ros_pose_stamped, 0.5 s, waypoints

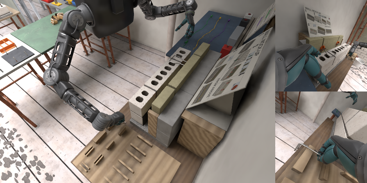R 436 -354 775, 1 0 -100, -20 98 0, 0, tips 16 41 124, 23 52 125, 6 50 125, -10 41 60. L 323 370 1040, -13 -70 -70, -96 27 -9, 96, tips 15 12 123, 21 -106 124, 4 -106 125, -13 -107 122. Base. Camera 905 -542 1672, -50 39 -78, 67 74 -6
right_pose: {position: {x: 0.4363, y: -0.3537, z: 0.7746}, orientation: {x: -0.103, y: 0.995, z: -0.001, w: 0.003}}
right_gripper: {position: 0.0000}
right_thumb: {thumb_x: 0.0156, thumb_y: 0.0408, thumb_z: 0.1240}
right_index: {index_x: 0.0234, index_y: 0.0517, index_z: 0.1249}
right_middle: {middle_x: 0.0065, middle_y: 0.0497, middle_z: 0.1252}
right_ring: {ring_x: -0.0098, ring_y: 0.0411, ring_z: 0.0603}
left_pose: {position: {x: 0.3232, y: 0.3705, z: 1.0404}, orientation: {x: 0.542, y: -0.747, z: 0.264, w: 0.282}}
left_gripper: {position: 0.0960}
left_thumb: {thumb_x: 0.0151, thumb_y: 0.0120, thumb_z: 0.1231}
left_index: {index_x: 0.0211, index_y: -0.1057, index_z: 0.1242}
left_middle: {middle_x: 0.0040, middle_y: -0.1062, middle_z: 0.1253}
left_ring: {ring_x: -0.0125, ring_y: -0.1069, ring_z: 0.1215}
base: {forward: 0.0000, left: 0.0000, turn_left: 0.000}

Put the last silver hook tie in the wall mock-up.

right_pose: {position: {x: 0.4273, y: -0.3422, z: 0.8071}, orientation: {x: -0.051, y: 0.999, z: 0.000, w: 0.004}}
right_thumb: {thumb_x: 0.0156, thumb_y: 0.0478, thumb_z: 0.1220}
right_index: {index_x: 0.0230, index_y: 0.0490, index_z: 0.1245}
right_middle: {middle_x: 0.0060, middle_y: 0.0461, middle_z: 0.1237}
right_ring: {ring_x: -0.0098, ring_y: 0.0421, ring_z: 0.0588}
left_pose: {position: {x: 0.3231, y: 0.3703, z: 1.0402}, orientation: {x: 0.542, y: -0.747, z: 0.264, w: 0.282}}
left_thumb: {thumb_x: 0.0150, thumb_y: 0.0120, thumb_z: 0.1231}
left_index: {index_x: 0.0211, index_y: -0.1056, index_z: 0.1242}
base: {forward: 0.0000, left: -0.0001, turn_left: 0.000}
